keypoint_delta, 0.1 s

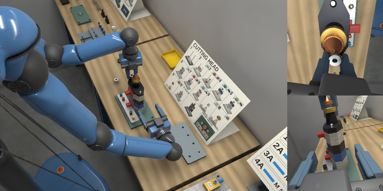R 24 960 665, -43 1 90, 90 0 43, 76. L -54 899 827, 0 100 0, -97 0 -23, 25. Base. Camera 1105, 0 79 62, 100 0 0

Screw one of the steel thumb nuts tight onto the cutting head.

R500500500499500500499499500 L500499499486501496515501504 B500500500
